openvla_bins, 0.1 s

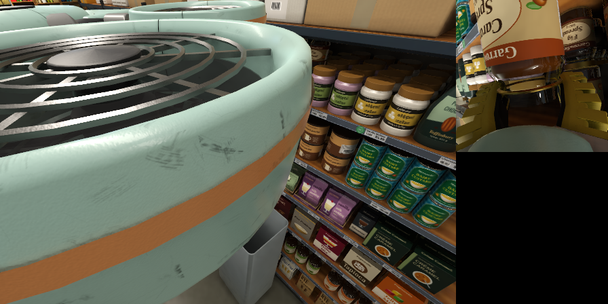R 239 -309 774, 89 35 30, -1 -63 78, 54. Camera 1901, -2 -79 -62

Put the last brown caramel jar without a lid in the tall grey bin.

119 140 129 128 126 130 111
